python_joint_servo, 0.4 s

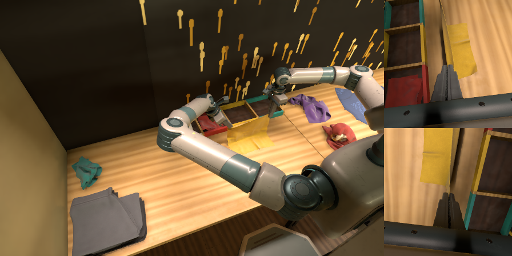R joints 87 30 -91 97 87 -88 -21, 627 -135 155, 0 0 -100, 100 -5 0, 2. L joints 96 40 -113 93 126 -48 -59, 639 117 155, -3 -59 -81, -100 5 1, 1. Torso joints 735. Base. Camera -116 633 1097, 63 -25 -73, -37 -93 -1
right.servo_j([1.527, 0.531, -1.597, 1.684, 1.522, -1.529, -0.369])
right.gripper.move(0.002)
left.servo_j([1.676, 0.705, -1.964, 1.617, 2.201, -0.835, -1.032])
left.gripper.move(0.001)
torso.move(0.735)
base.move(0.000, 0.000, 0.000)

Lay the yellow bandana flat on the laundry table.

right.servo_j([1.509, 0.519, -1.605, 1.641, 1.500, -1.517, -0.397])
right.gripper.move(0.000)
left.servo_j([1.647, 0.686, -1.959, 1.571, 2.195, -0.835, -1.054])
left.gripper.move(0.000)
